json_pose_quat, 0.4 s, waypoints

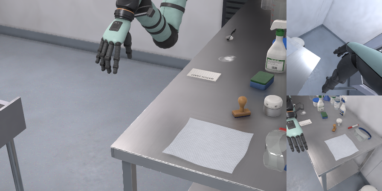R 532 -16 236, 0 0 -100, 100 0 0, 96, tips 15 -12 123, 26 105 124, 5 106 125, -16 106 122, -40 102 103. Base. Camera 1666 657 861, -77 -40 -50, -45 89 -2
{"arm": {"position": [0.532, -0.016, 0.236], "rotation": [0.000, -0.707, -0.707, 0.000], "gripper": 0.096, "thumb": [0.015, -0.012, 0.123], "index": [0.026, 0.105, 0.124], "middle": [0.005, 0.106, 0.125], "ring": [-0.016, 0.106, 0.122], "little": [-0.040, 0.102, 0.103]}, "base": [0.000, 0.000, 0.000]}

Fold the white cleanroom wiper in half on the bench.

{"arm": {"position": [0.544, 0.019, 0.197], "rotation": [-0.064, -0.666, -0.743, 0.020], "gripper": 0.085, "thumb": [0.015, -0.002, 0.124], "index": [0.025, 0.095, 0.126], "middle": [0.005, 0.095, 0.125], "ring": [-0.015, 0.095, 0.122], "little": [-0.038, 0.094, 0.107]}}
